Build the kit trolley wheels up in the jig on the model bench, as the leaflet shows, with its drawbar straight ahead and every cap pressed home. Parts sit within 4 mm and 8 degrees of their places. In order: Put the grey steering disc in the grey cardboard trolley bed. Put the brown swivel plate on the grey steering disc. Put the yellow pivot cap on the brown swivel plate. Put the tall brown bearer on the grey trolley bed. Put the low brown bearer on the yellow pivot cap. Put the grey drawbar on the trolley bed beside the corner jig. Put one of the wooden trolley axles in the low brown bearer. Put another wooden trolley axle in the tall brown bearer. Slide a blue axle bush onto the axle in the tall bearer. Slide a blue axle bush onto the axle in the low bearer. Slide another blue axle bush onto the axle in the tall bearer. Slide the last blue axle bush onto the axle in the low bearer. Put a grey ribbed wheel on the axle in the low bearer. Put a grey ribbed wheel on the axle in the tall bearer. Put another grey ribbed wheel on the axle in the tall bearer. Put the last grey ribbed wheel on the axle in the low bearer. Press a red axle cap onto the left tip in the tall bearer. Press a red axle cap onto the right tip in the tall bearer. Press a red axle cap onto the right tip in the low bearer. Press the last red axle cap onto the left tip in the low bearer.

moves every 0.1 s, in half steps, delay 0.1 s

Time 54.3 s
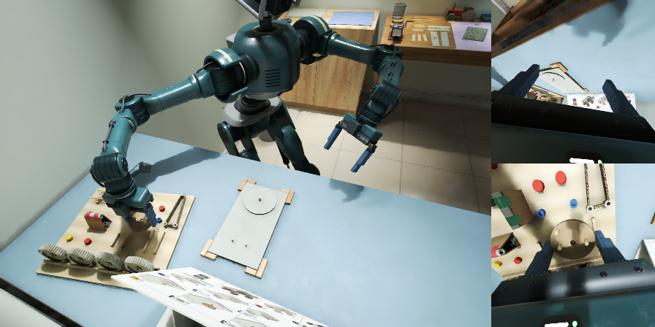C544 R415661364499600499597501476071e400615437 L558650401449582475545500410110e615613484

R592500525501506497500
R591500523501506497500
R591500521502504499500
R589500522502504499500
R590498524499506498500
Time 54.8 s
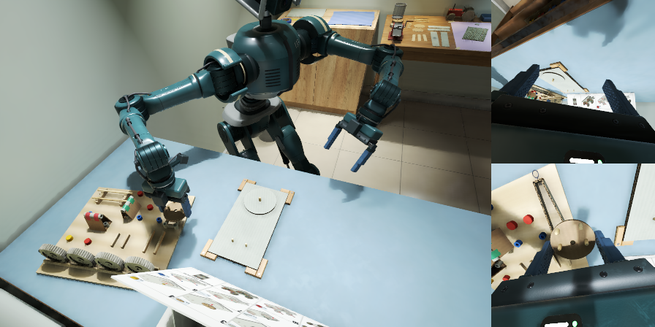C544 R439661370499600500596501471071e401613434 L558650401449582475545500410110e615613484

R590498524499506498500
R590498524501506497500
R590500524502506499500
R590500524500506500500
R590498524500506500500
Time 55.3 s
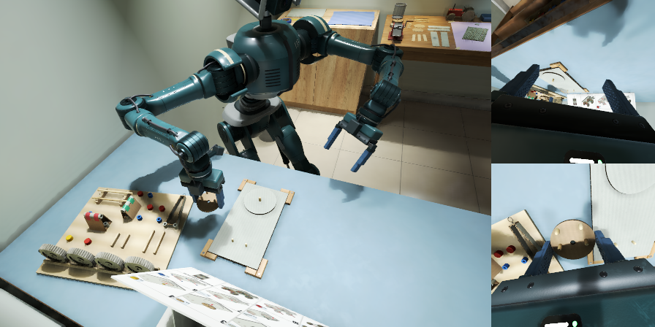C544 R463661377499600500594500465071e406611425 L558650401449582475545500410110e615613484

R590498524e536482455
R591498523499504498500
R590500524499506498500e545478452
R583508524
R576518520502504499500e547482457
